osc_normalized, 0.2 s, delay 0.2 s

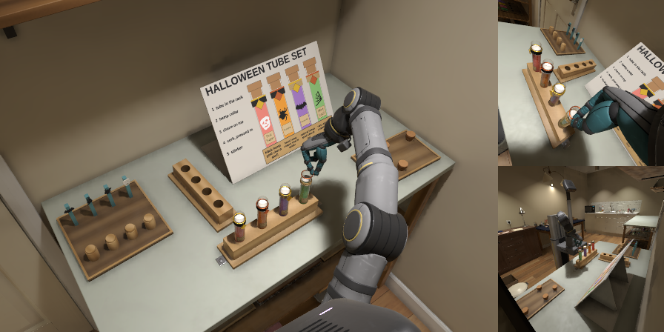R 403 -292 182, -28 9 -96, 88 43 -21, 0, tips 13 34 104, 14 43 105, 5 38 54. Base. Camera -69 240 960, 55 -39 -74, -58 -82 0

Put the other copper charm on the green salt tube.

[0.000, 0.000, 0.000, 0.000, 0.000, 0.000, 1.00, 0.000, 0.000, 0.000, 0.000, 0.000, 0.000, 0.000, 0.000, 0.000, 0.000, 0.000, 0.000]
